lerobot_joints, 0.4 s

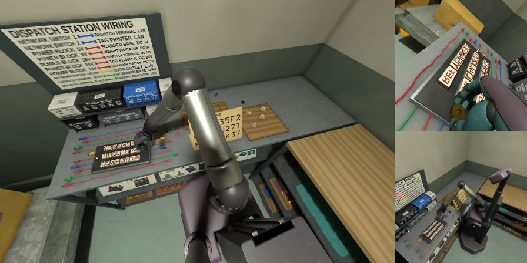R joints -10 52 21 97 47 22 -106, 473 317 44, 1 0 -100, 10 100 0, 22, tips 15 26 125, 24 62 125, 6 62 124, -10 41 57, -22 41 52. Torso joints 758. Base. Camera 10 130 773, 54 -18 -83, -32 -95 0
{"j1.pos": -10.2, "j2.pos": 51.7, "j3.pos": 21.3, "j4.pos": 96.7, "j5.pos": 47.3, "j6.pos": 22.2, "j7.pos": -106.1, "grip.pos": 23, "thumb_x.pos": 14.7, "thumb_y.pos": 25.6, "thumb_z.pos": 124.7, "index_x.pos": 23.8, "index_y.pos": 62.4, "index_z.pos": 124.7, "middle_x.pos": 6.2, "middle_y.pos": 61.9, "middle_z.pos": 124.3, "ring_x.pos": -9.9, "ring_y.pos": 40.9, "ring_z.pos": 57.2, "little_x.pos": -21.5, "little_y.pos": 40.9, "little_z.pos": 51.7, "t1.pos": 758.5, "forward.pos": 0.0, "left.pos": 0.0, "turn_left.pos": 0.0}

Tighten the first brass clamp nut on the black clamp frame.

{"j1.pos": -3.2, "j2.pos": 55.5, "j3.pos": 43.8, "j4.pos": 108.7, "j5.pos": 59.6, "j6.pos": -33.8, "j7.pos": -75.7, "grip.pos": 7, "thumb_x.pos": 17.0, "thumb_y.pos": 50.5, "thumb_z.pos": 117.4, "index_x.pos": 22.6, "index_y.pos": 56.6, "index_z.pos": 122.9, "middle_x.pos": 5.8, "middle_y.pos": 55.2, "middle_z.pos": 121.6, "ring_x.pos": -10.1, "ring_y.pos": 42.9, "ring_z.pos": 56.0, "little_x.pos": -21.6, "little_y.pos": 42.0, "little_z.pos": 50.5, "t1.pos": 758.4, "forward.pos": -0.1, "left.pos": 0.1, "turn_left.pos": 0.0}
